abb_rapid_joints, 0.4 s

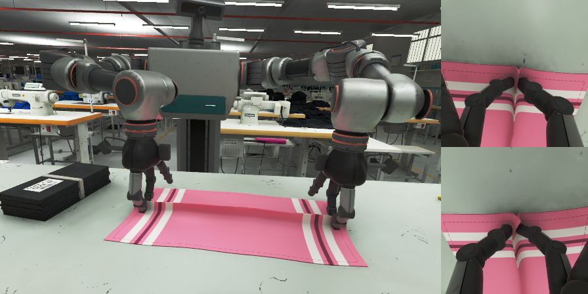R joints 87 12 -95 82 88 -84 -105, 644 -36 839, 0 0 -100, -100 9 0, 2, tips 0 -11 145, 23 103 129, 0 9 147, -23 103 129. L joints 100 39 -123 59 -69 72 9, 672 359 839, 0 0 -100, 100 -9 0, 1, tips 0 12 145, 23 -99 132, 0 -6 147, -23 -99 132. Torso joints 608. Camera 1113 127 1095, -97 -1 -26, -2 100 4
T_ROB_R: MoveAbsJ [87.3,12.4,-95.0,81.8,88.1,-84.0,-105.2], vmax, fine, tool0;
T_ROB_R: g_MoveTo 2.4;
T_ROB_R: Set_thumb [0.0,-11.3,145.0];
T_ROB_R: Set_index [23.0,103.0,128.7];
T_ROB_R: Set_middle [0.0,8.8,147.0];
T_ROB_R: Set_ring [-23.0,103.0,128.7];
T_ROB_L: MoveAbsJ [99.8,38.8,-122.5,58.8,-68.8,72.2,9.1], vmax, fine, tool0;
T_ROB_L: g_MoveTo 1.0;
T_ROB_L: Set_thumb [0.0,12.3,145.1];
T_ROB_L: Set_index [23.0,-99.2,132.2];
T_ROB_L: Set_middle [0.0,-6.5,147.1];
T_ROB_L: Set_ring [-23.0,-99.2,132.2];
Set_torso [608.2];

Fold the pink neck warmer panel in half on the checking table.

T_ROB_R: MoveAbsJ [87.6,12.5,-94.7,82.0,88.6,-84.6,-105.1], vmax, fine, tool0;
T_ROB_R: g_MoveTo 0.0;
T_ROB_R: Set_thumb [0.0,7.8,136.0];
T_ROB_R: Set_index [23.0,96.6,134.0];
T_ROB_R: Set_middle [0.0,-18.2,131.3];
T_ROB_R: Set_ring [-23.0,96.6,134.0];
T_ROB_L: MoveAbsJ [100.3,38.9,-122.5,59.0,-68.8,72.9,9.1], vmax, fine, tool0;
T_ROB_L: g_MoveTo 0.2;
T_ROB_L: Set_thumb [0.0,-7.2,135.4];
T_ROB_L: Set_index [23.0,-96.6,134.3];
T_ROB_L: Set_middle [0.0,21.7,129.8];
T_ROB_L: Set_ring [-23.0,-96.6,134.3];
